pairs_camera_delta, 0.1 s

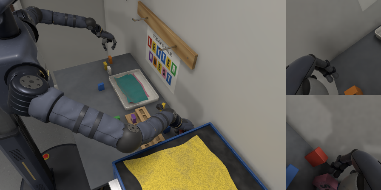R 204 205 1154, 5 80 60, 87 -33 37, 31, tips 15 24 124, 24 69 125, 6 69 125, -10 40 66, -22 39 60. L -229 -321 1538, -4 70 72, -89 30 -34, 32, tips 15 -23 124, 24 -71 125, 6 -71 126, -10 -40 66, -21 -39 59. Base. Camera 1011, 4 -69 -72

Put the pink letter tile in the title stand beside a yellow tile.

R: position x=+0 y=+0 z=+0 grip=-10 thumb thumb_x=+0 thumb_y=+5 thumb_z=+0 index index_x=+0 index_y=-4 index_z=+0 middle middle_x=+0 middle_y=-5 middle_z=+0 ring ring_x=+0 ring_y=+0 ring_z=+0 little little_x=+1 little_y=+1 little_z=+0 | L: position x=+0 y=+0 z=+0 grip=-1 thumb thumb_x=+0 thumb_y=+0 thumb_z=+0 index index_x=+0 index_y=+0 index_z=+0 middle middle_x=+0 middle_y=+0 middle_z=+0 ring ring_x=+0 ring_y=+0 ring_z=+0 little little_x=+0 little_y=+0 little_z=+0 | base forward=+0 left=+0 turn_left=+0.0
